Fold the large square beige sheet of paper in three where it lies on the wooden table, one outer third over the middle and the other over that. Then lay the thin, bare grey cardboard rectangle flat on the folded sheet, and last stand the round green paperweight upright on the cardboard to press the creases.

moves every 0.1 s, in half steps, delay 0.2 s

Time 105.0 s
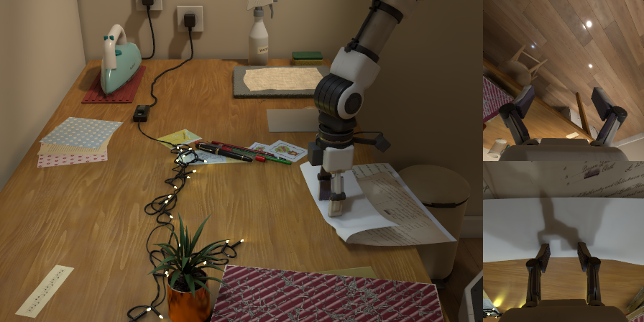C529 R545650485500600500520500402050e589537515 L652594370500600500572500430096e700499419

R499480506500498500506
R491448511500484500500
R487420518500470500511
R497430537500462500500
R508458558502462501505
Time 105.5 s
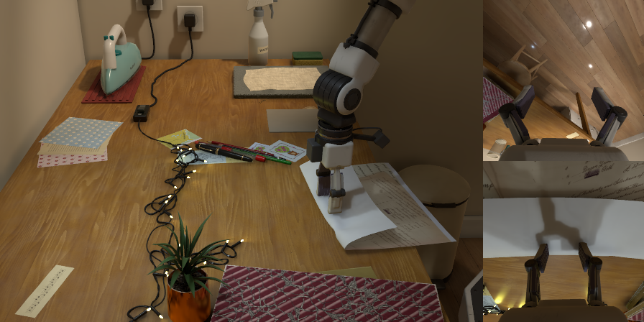C529 R544642487500600500528500404061e589530518 L651594370500600500572500430096e700499419

R514482571503462499500
R515486574503464499505
R516486575501464498500
R516486575500464500505
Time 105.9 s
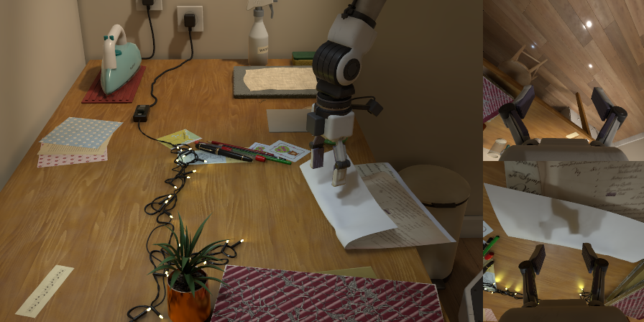C529 R545637498500600500551500414071e586520527 L652594370500600500572500430096e700499419

R516486575500462500500
R516486575502462501504
R516486575503464499500
R516488575503464499504
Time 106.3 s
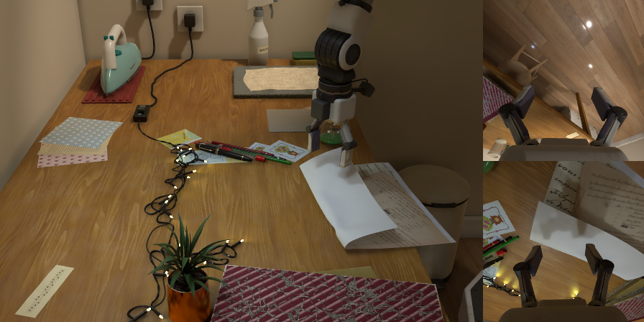C529 R548634512500600499570500429080e583514539 L652594370500600500572500430096e700499419

R520492581503462499500
R520498588502460501500
R521502591502458501500
R520504593502458501505
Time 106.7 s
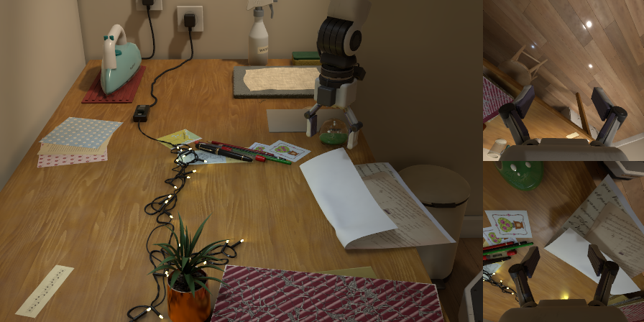C529 R551633526500600499586500448084e581511556 L652594370500600500572500430096e700499419

R521504594503458499500
R521504594503458499504
R521504594503458499500
R520502588502460501500
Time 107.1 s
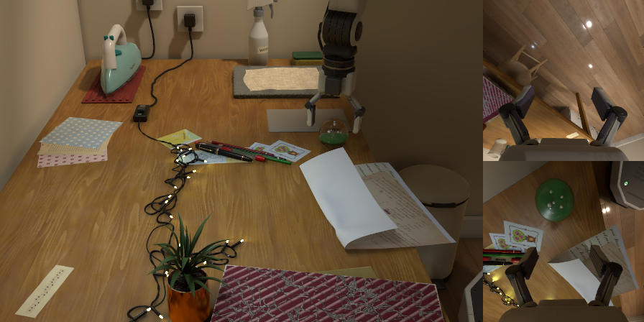C529 R554634541500600499595500470091e580513578 L652594370500600500572500430096e700499419

R514502559502474501500
R509500528502488501500
hold
hold
